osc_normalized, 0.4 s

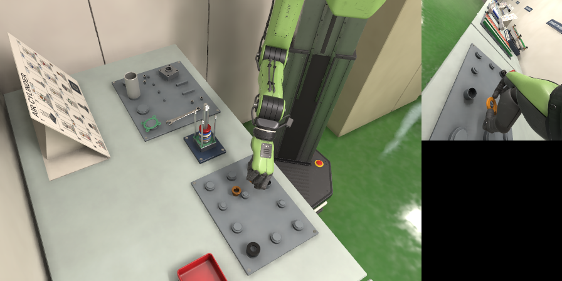R 532 -216 38, 10 -31 -94, 96 29 0, 15, tips 17 25 107, 17 67 108, 6 44 67, -10 42 60. Base. Camera 1102 -274 881, -63 -8 -77, -16 99 3

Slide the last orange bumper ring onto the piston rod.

[-0.001, 0.001, 0.256, 0.000, 0.000, 0.000, 0.74, 0.000, 0.000, 0.000, 0.000, 0.000, 0.000, 0.000, 0.000, 0.000, 0.000, 0.000, 0.000, 0.000, 0.000, 0.000]
